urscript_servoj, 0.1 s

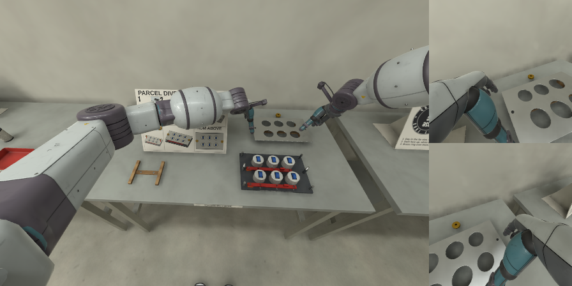R joints -48 136 19 90 -89 30 -78, 751 -444 96, 0 40 -92, 58 -75 -33, 85, tips 21 -14 152, 22 129 153, 8 54 93. L joints 83 18 -86 83 39 -56 84, 790 -159 83, -1 -35 -94, -100 0 1, 85, tips 21 13 152, 22 -130 152, 9 -54 93. Torso joints 538. Base. Head 3 50. Camera 144 3 662, 64 3 -77, 4 -100 0
servoj([-0.8410, 2.3721, 0.3400, 1.5642, -1.5505, 0.5262, -1.3655]) # right
rq_move(72) # right
set_thumb([0.021, -0.014, 0.152]) # right
set_index([0.022, 0.129, 0.153]) # right
set_middle([0.008, 0.054, 0.093]) # right
servoj([1.4412, 0.3129, -1.5067, 1.4560, 0.6849, -0.9700, 1.4603]) # left
rq_move(73) # left
set_thumb([0.021, 0.013, 0.152]) # left
set_index([0.022, -0.130, 0.152]) # left
set_middle([0.009, -0.054, 0.093]) # left
set_torso([0.538])
set_base([0.000, 0.000, 0.0000])
set_head([0.0445, 0.8726])

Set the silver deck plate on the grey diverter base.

servoj([-0.8427, 2.3720, 0.3399, 1.5630, -1.5502, 0.5257, -1.3666]) # right
rq_move(73) # right
set_index([0.021, 0.129, 0.153]) # right
servoj([1.4318, 0.3106, -1.5091, 1.4540, 0.6641, -0.9650, 1.4676]) # left
set_thumb([0.022, 0.014, 0.152]) # left
set_base([0.000, 0.000, 0.0001])
